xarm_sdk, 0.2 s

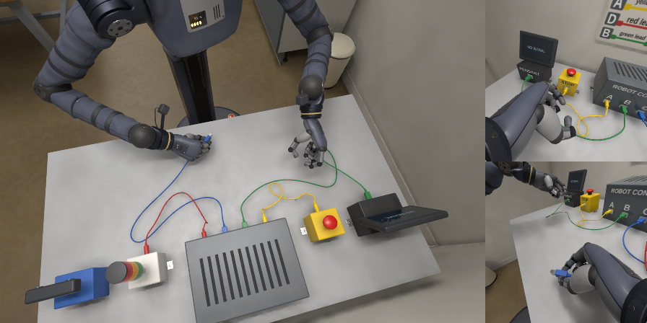R 311 -147 45, -24 65 -72, 94 34 0, 1, tips 15 34 124, 16 58 126, 6 44 72, -10 40 63, -21 39 57. L 575 43 133, 18 -67 -72, -97 -26 0, 14, tips 17 -27 106, 17 -68 108, 6 -44 74, -10 -40 66, -21 -40 59. Base. Camera 710 -274 826, -31 23 -92, 55 84 2
right.set_servo_cartesian([310.9, -146.6, 44.8, -179.9, -44.0, 109.8])
right.set_gripper_position(13)
right.move_thumb(15.3, 34.3, 124.3)
right.move_index(15.8, 57.6, 125.5)
right.move_middle(6.2, 43.9, 71.7)
right.move_ring(-9.5, 40.0, 63.3)
right.move_little(-20.8, 39.4, 56.7)
left.set_servo_cartesian([574.9, 42.5, 132.7, 180.0, -44.0, -75.0])
left.set_gripper_position(126)
left.move_thumb(17.1, -26.6, 106.4)
left.move_index(17.1, -67.8, 108.0)
left.move_middle(5.8, -43.8, 73.9)
left.move_ring(-10.0, -40.4, 66.3)
left.move_little(-21.0, -39.6, 59.0)
base.move(0.0, 0.0, 0.0)

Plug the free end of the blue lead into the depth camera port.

right.set_servo_cartesian([311.0, -145.9, 81.4, -179.9, -44.1, 109.8])
right.set_gripper_position(0)
right.move_thumb(16.2, 40.1, 122.4)
right.move_index(16.9, 52.3, 123.4)
right.move_middle(6.2, 43.9, 69.4)
right.move_ring(-9.6, 40.0, 61.0)
right.move_little(-20.8, 39.4, 54.7)
left.set_servo_cartesian([574.8, 42.6, 132.7, 180.0, -44.0, -75.0])
left.set_gripper_position(124)
left.move_thumb(17.1, -26.8, 106.4)
left.move_index(17.2, -67.9, 107.7)
left.move_middle(5.8, -43.5, 73.8)
left.move_ring(-10.0, -40.3, 66.6)
left.move_little(-21.4, -39.6, 58.5)
